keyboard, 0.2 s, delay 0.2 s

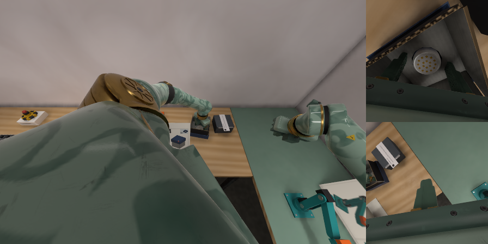R 384 415 277, 19 89 41, 91 0 -42, 0. L 120 701 515, -1 100 -1, 55 0 -83, 76. Base. Head 63 51. Camera 1527, 0 78 63, 100 0 0

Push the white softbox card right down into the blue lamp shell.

L> f3
